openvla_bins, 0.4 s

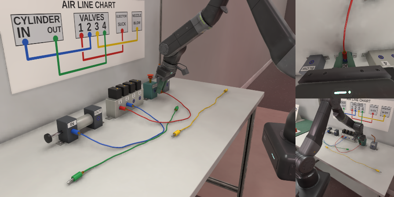R 59 -39 1225, -28 83 49, -54 28 -79, 14. Camera 419, 0 -94 -33

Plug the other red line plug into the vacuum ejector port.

120 125 133 128 128 128 1
